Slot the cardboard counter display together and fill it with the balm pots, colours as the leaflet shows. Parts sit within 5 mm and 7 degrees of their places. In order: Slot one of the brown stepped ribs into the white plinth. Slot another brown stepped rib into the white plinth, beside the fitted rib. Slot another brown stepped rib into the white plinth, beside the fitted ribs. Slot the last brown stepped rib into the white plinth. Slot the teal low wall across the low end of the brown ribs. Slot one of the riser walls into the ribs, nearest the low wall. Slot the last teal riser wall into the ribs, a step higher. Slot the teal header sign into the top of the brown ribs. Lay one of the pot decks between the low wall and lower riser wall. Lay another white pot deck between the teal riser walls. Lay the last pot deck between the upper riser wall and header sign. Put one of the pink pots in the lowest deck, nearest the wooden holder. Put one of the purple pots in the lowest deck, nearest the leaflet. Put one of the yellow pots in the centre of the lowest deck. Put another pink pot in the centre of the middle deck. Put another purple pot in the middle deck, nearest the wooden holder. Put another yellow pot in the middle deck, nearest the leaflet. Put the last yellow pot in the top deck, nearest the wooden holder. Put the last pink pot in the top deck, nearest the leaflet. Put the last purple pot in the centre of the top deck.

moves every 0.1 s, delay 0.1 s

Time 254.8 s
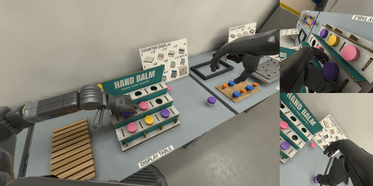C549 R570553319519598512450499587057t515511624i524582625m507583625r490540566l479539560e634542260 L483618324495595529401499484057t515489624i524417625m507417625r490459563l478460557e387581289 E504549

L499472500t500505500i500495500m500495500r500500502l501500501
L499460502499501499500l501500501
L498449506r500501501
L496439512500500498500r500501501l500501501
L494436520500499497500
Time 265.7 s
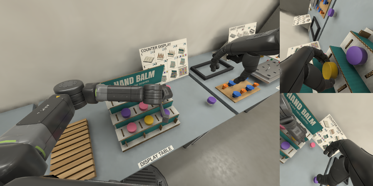C549 R570553319519598512450499587057t515511624i524582625m507583625r490540566l479539560e633542260 L529617344481588544409502458043t515481624i524424626m507423625r490457556l478458551e437577317 E504549

hold
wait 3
L499500498
hold
hold
hold
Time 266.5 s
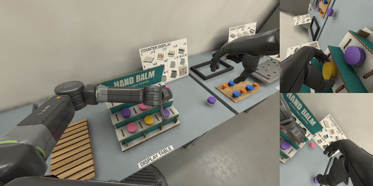C549 R570553319519598512450499587057t515511624i524582625m507583625r490540566l479539560e633542260 L529619344481588544409502458043t515481624i524424626m507423626r490457556l478458551e437578317 E504549

Lt502490499i499506499m499505499
Lt501497500i500502500m500502500
Lt500501500i500499500m500499500
Lt500501500i500498500m501498500
Lt500501500i500498500m500498500
Lt500502500i500498500m500498500
Lt500506500i500495500m500495500r500501501l500501501
Lm500496500r500501502l500500503
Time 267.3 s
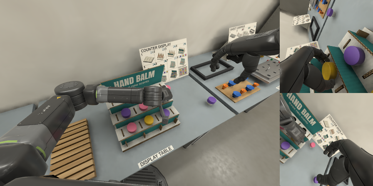C549 R570553319519598512451499587057t515511624i524582625m507583625r490540566l479539560e633542260 L529620344481588544409502458049t515484625i524421626m507420626r490457556l478458551e437578317 E504549

Lr500502506l501502505
Lr500501504l500501503
L499498500m499500500r500501506l501502505
L499493499r500501505
L499487499r500502503
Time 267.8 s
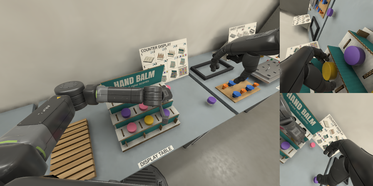C549 R570553319519598512450499587057t515511624i524582625m507583625r490540566l479539560e633542260 L529619344481588544409502458057t515489625i524417626m506417626r490459563l478461557e437578317 E504549

L499482499r500500502l500500501
L499477499t500503500i500497500m500497500r500500501l500500501e502485505
L497467501t500504500i500496500m500496500
L495456503501500500500t500504500
L489447508503500500500
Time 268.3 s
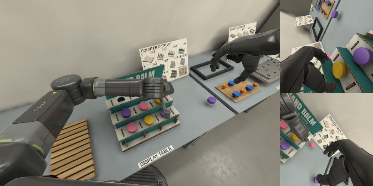C549 R570553319519598512450499587057t515511624i524582625m507583625r490540566l479539560e633542260 L528607344481588544409502458063t515492625i524414626m506414626r490460566l479461560e437572319 E504549

L482442513505501501500
L474443518506502501500
L469446522507503501500e472468498
L463452525507503501500
L458456528507503501500
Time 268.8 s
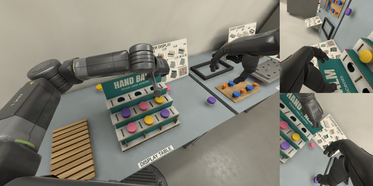C549 R569553319519598512450499587057t515511624i524582625m507583625r490540566l479539560e633543260 L518581353482583553408505461065t515494625i524413626m506413626r490460566l479461560e428559320 E504549

L453467530506502501500
L448473532506502501500
L444484532505503501500
L442492531503503500500
L440504530501503500500
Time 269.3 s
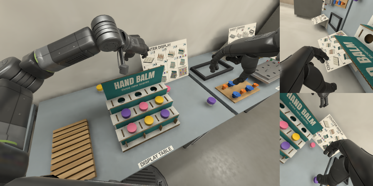C549 R570554319519598512450499587057t515511624i524582625m507583625r490540566l479539560e634543260 L493567370483577562406506467065t515494625i524413626m506413626r490460566l479461560e408553313 E504549

L440512527500503500500
L442521525499503500500
L444528522498502500500
L447535519497502500500
L449539517496502501500
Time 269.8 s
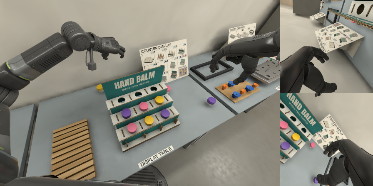C549 R570554319519598512450499587057t515511624i524582625m507583625r490540566l479539560e634543260 L464577383486578561404506471065t515494625i524413626m506413626r490460566l479461560e391558301 E504549

L453543514495502501500
L455546512495501500500e490511488
L458550510494501500500e492512489
L461552508494501501500
L465554506494502501500
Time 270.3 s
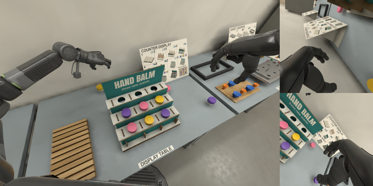C549 R570553319519598512451499587057t515511624i524582625m507583625r490540566l479539560e634542260 L441600390488584554404503473065t515494625i524413626m506413626r490460566l479461560e385564294 E504549

L468555505494501501500
L473553503495501501500
L479548502497500500500
L486539500499500500500
L492531499
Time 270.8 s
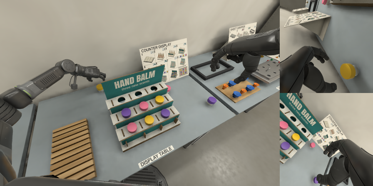C549 R570553319519598512450499587057t515511624i524582625m507583625r490540566l479539560e634542260 L427627392488588547403500475065t515494625i524413626m506413626r490460566l479461560e387573293 E504549

L497517499
hold
L500498499500500500500
hold
hold
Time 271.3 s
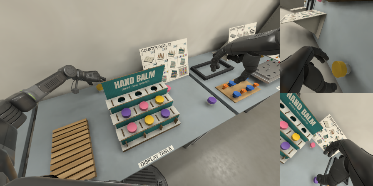C549 R570553319519598512450499587057t515511624i524582625m507583625r490540566l479539560e634542260 L426633392488588547403500475065t515494625i524413626m506413626r490460566l479461560e389577293 E504549

L501506500e502499502
L503513500
L503516500
L502516499t500498500i500502500m500503500
L500513499i500501500m500501500
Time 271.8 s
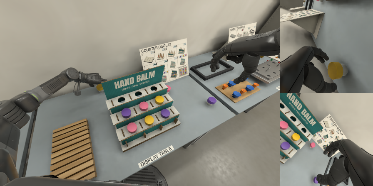C549 R570553319519598512450499587057t515511624i524582625m507583625r490540566l479539560e634543260 L427639392488588546403500475065t515494625i524413626m506413626r490460566l479461560e390579293 E504549

L499511499t501493500i499503500m500503499r500500499l500500499
L500506499t500497500i500502500m500502500r500500501l501500500
Lt500497500i500502500m500503500r499500500
Lt500501500m500501500r500500501
Lt500499500i500502500m500502500
Lt500493500i500507500m500508500
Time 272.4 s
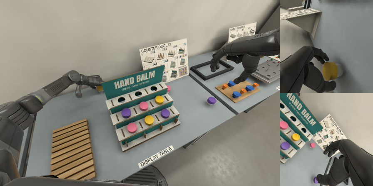C549 R570553319519598512450499587057t515511624i524582625m507583625r490540566l479539560e634543260 L427643392488588547403500475057t515489625i524416626m506417625r490460566l479461560e391581294 E504549

Lt500489500i500512500m500512500
Lt500489500i500512500m500511500
Lt500498499i500500499m500500499r500500499
Lt501492498i499500499m500501498r500500498l500500498
Lt501486497i499502499m500503498r500500497l500500497
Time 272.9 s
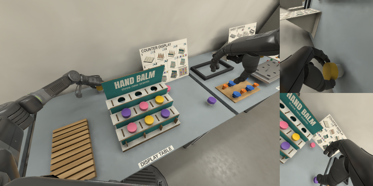C549 R570553319519598512450499587057t515511624i524582625m507583625r490540566l479539560e634543260 L427643392488588547403500475044t515485625i524425626m506425626r490460566l479461560e391581294 E504549

Lt501488498i499505499r500500497
L500497499t500488498i499508499m500508498r500500497l501500497
L500493499r500500497
L500487499r500500497l501499498
L500482499i500507499m500507499r500500497l500500498
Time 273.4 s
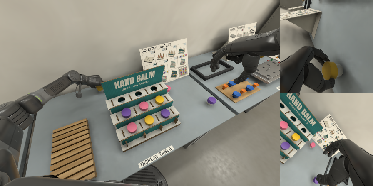C549 R570553319519598512450499587057t515511624i524582625m507583625r490540566l479539560e634543260 L427642392488588547403500475043t515482624i523424625m506424625r490460562l479461555e391581293 E504549

L500479499
L500478499r500499497l500500498
L500479499
L501486499
Lr499499499l500499499
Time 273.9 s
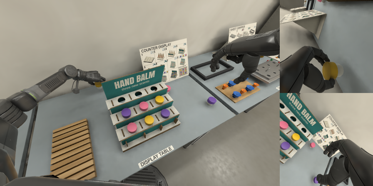C549 R570553319519598512450499587057t515511624i524582625m507583625r490540566l479539560e634543260 L427633392488588547403500475043t515482624i524424625m506425625r491460558l479461553e389577293 E504549

L500498499
hold
Lr500498499l500499499
hold
hold
L501498499
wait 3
L503483496499501500500
L506465492
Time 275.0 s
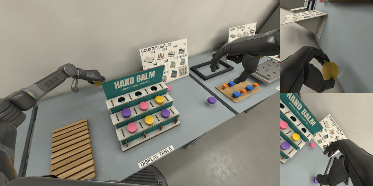C549 R570553319519598512450499587057t515511624i524582625m507583625r490540566l479539560e634543260 L427631392488588547403500475043t515482624i524424625m506425625r490457556l478459551e389576293 E504549

L510450486500501499500e485477493
L515446480
L519444474499501499500
L523442470499502498500
L525444468
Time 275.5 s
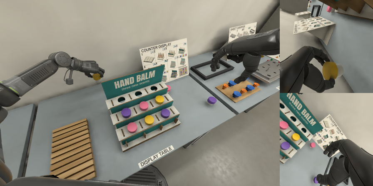C549 R570552319519597512451499587057t515511624i524582625m507583625r490540566l479539560e634542260 L433608385490588546403501477043t515482624i524424625m506425625r490457556l478459551e382566290 E504549

L527445466499501499500
L529448464498502499500e494481495
L531449463e497479499
L531452462499502499500
L532454460
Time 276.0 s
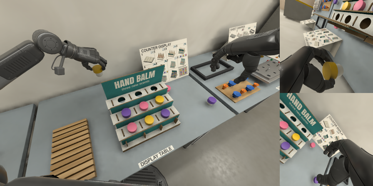C549 R570553319519598512450499587057t515511624i524582625m507583625r490540566l479539560e634543260 L445584369492589545402502479043t515482624i524424625m506425625r490457556l478459551e378557286 E504549

L535456458500502499500
L537460456500502500500
L539469454500502500500
L542480453500502501500
L539505459500502502500
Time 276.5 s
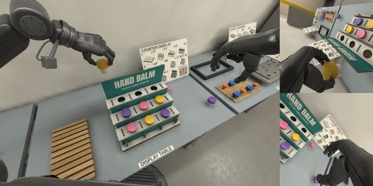C549 R570552319519597512450499587057t515511624i524582625m507583625r490540566l479539560e634542260 L465561346494589546402503482043t515482624i524424625m506425625r490457556l478459551e381548290 E504549

L533530468501502502500
L520552483501502501500t502488498i499507499m500507498e503517503
L509562496500502501500e499524498
L500561506e496527494
L497554509e494525492
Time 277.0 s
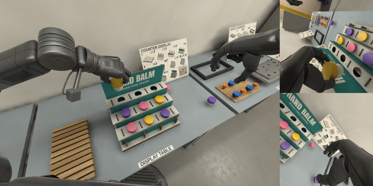C549 R570553319519598512450499587057t515511624i524582625m507583625r490540566l479539560e633542260 L478577334492588547401499485043t516483624i524424625m506425625r490457556l478459551e384553294 E504549

L495544509
L495533507
L497518504
L499506501t500487498
hold
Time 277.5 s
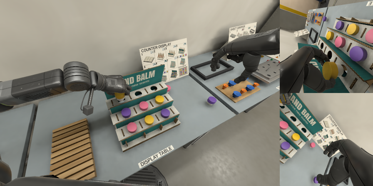C549 R570552319519598512450499587057t515511624i524582625m507583625r490540566l479539560e634542260 L477598337493588547401499485043t516483624i524424625m506425625r490457556l478459551e382562291 E504549

hold
hold
L499504503
L499510506
L499514505
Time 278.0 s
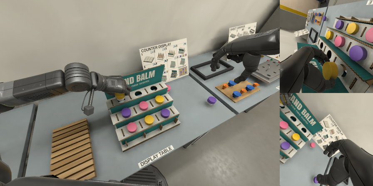C549 R570552319519598512450499587057t515511624i524582625m507583625r490540566l479539560e634542260 L477598338493588547401500485043t516483624i524424625m506425625r490457556l478459551e382562291 E504549

L500515501
L500515499
L499514499
L499511499t499488498
L499509500
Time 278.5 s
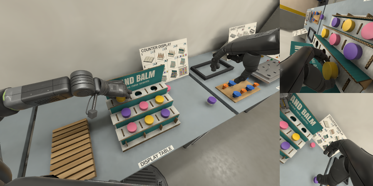C549 R570552319519598512450499587057t515511624i524582625m507583625r490540566l479539560e634542260 L477607339493588547401500486043t516483624i524424625m506425625r490457556l478459551e383566291 E504549

hold
hold
L500499499
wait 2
R497504512502496501500t500496500i500505500m500504500 Lt500494499i499503499m500503499
R495510526504492502500 L500498500t501500500i500501500m500501500
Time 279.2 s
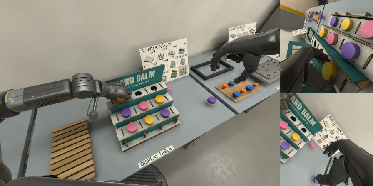C549 R570552319519598512450499587057t515511624i524582625m507583625r490540566l479539560e634542260 L477609339493588547401500486043t515483624i524424625m506425625r490457556l478459551e383567290 E504549

R494519538506488503500t500496500 L500494500t500501500i500499500m500499500
R493526544507486503500 L500488500t500501500i500498500m500498500
R492533548507484502500 L500482500t500501500i500497500m500497500
R491536549506483502500 L499480500t500502500i500497500m500497500
R490538549506483501500e491517519 L499485499t500504500i500496500m500495500r500501504l500500502
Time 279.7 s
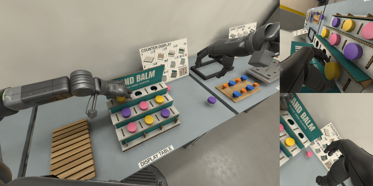C549 R566563338511597523434490574066t515506624i524587625m507587625r490540566l479539560e633549264 L477605339493588547401500486047t515485624i524422625m506423625r490457556l478459551e383565291 E504549

R489540549506483500500e489517521 L499494499i500496500l500501503
R488541547506483499500 Lm500497500r500502507l501502506
R488543545505483498500 Ll500501504
R488544544505483496500 Lr500499503l500500503
R488546542506483494500 Lr500500502l500500502
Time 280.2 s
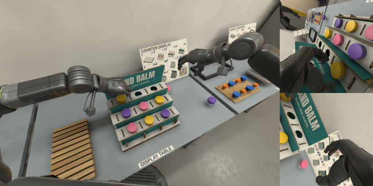C549 R561584363503594533415485551066t515506624i524587625m507587625r490540566l479539560e626559276 L477602339493588547401500486056t515489624i524417625m506417625r490459563l479460556e382564291 E504549

R487548539506483492500 Lr500500502
R487550535506483491500 Lr500501502
R487553530507484490500 Ll500500501
R488555524507486490500e472520519
R490553516505491493500
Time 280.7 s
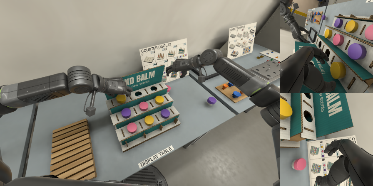C549 R556606381504591541404493525066t515506624i524587625m507587625r490540566l479539560e611571291 L477602339493588547401499486056t515489624i524417625m506417625r490459565l478460558e383564291 E504549

R493547510503496496500 Ll501500501
R497539504
R499530501
R500517500
R500506499
